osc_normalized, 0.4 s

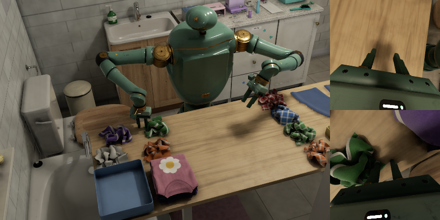R 291 -420 14, 0 0 -100, -40 -92 0, 29. L 467 109 162, 8 -57 -82, -100 0 -9, 50. Base. Camera 1736 -585 1243, -77 16 -62, 26 96 -7

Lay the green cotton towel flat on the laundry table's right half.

[0.018, 0.038, 0.007, 0.004, -0.002, 0.000, 0.55, 0.000, 0.000, 0.000, 0.000, 0.000, 0.000, 0.10, 0.000, 0.000, 0.000]
